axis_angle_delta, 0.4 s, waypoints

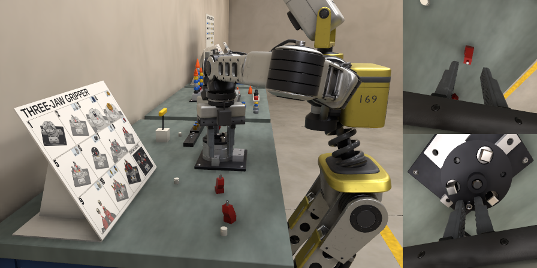R 363 -45 946, 0 0 -100, 52 85 0, 16. L 315 237 970, 0 0 -100, -95 -30 0, 36. Base. Camera 242 1135 1257, 13 -96 -26, -99 -13 0

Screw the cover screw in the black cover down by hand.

right position: 0.0 0.0 0.0; rotation: 0.00 0.00 1.00 48.4
left position: 0.1 -0.1 0.1; rotation: 0.34 0.45 -0.82 0.6
base: 0.0 0.0 0.0
